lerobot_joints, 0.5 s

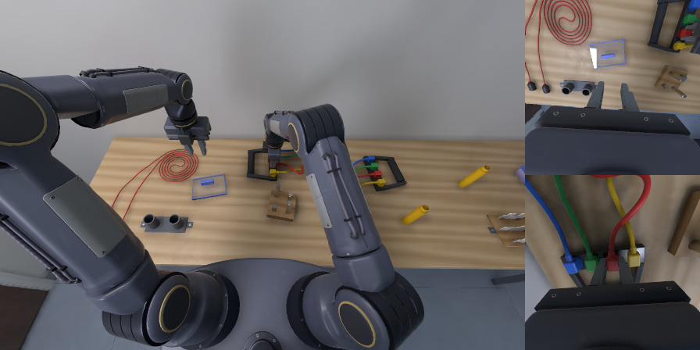R joints -26 74 -23 63 4 50 107, 591 -37 48, 1 0 -100, -100 4 -1, 21. L joints -7 25 -1 96 -22 63 17, 472 209 263, 0 0 -100, 0 -100 0, 30. Torso joints 585. Base. Camera 44 2 786, 55 1 -84, 1 -100 0
{"right_j1.pos": -25.8, "right_j2.pos": 74.4, "right_j3.pos": -23.4, "right_j4.pos": 62.6, "right_j5.pos": 4.5, "right_j6.pos": 50.3, "right_j7.pos": 106.9, "right_grip.pos": 19, "left_j1.pos": -7.3, "left_j2.pos": 25.3, "left_j3.pos": -1.3, "left_j4.pos": 95.7, "left_j5.pos": -22.0, "left_j6.pos": 62.8, "left_j7.pos": 16.6, "left_grip.pos": 28, "t1.pos": 585.2, "forward.pos": 0.0, "left.pos": 0.0, "turn_left.pos": 0.0}

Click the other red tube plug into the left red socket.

{"right_j1.pos": -25.0, "right_j2.pos": 76.1, "right_j3.pos": -23.2, "right_j4.pos": 61.7, "right_j5.pos": 4.6, "right_j6.pos": 49.6, "right_j7.pos": 106.7, "right_grip.pos": 0, "left_j1.pos": -7.2, "left_j2.pos": 25.8, "left_j3.pos": -1.3, "left_j4.pos": 95.2, "left_j5.pos": -21.9, "left_j6.pos": 63.0, "left_j7.pos": 16.5, "left_grip.pos": 28, "t1.pos": 584.4, "forward.pos": 0.0, "left.pos": 0.0, "turn_left.pos": 0.0}
